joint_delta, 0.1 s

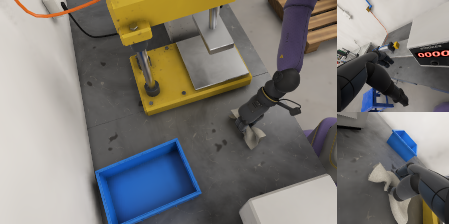R joints -42 38 1 113 -10 -48 75, 217 -446 35, 0 0 -100, 79 -61 0, 0, tips 18 35 104, 26 50 106, 7 50 106. L joints 44 4 -75 114 6 -112 77, 347 -41 250, 0 0 -100, -100 0 0, 83, tips 17 11 104, 26 -92 107, 7 -92 107. Torso joints 498. Camera 618 -421 868, -35 -30 -89, -48 87 -11

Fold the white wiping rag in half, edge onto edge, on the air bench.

R500498500500495501501501t501517493i500487494m500494497 L500500500499500500500500
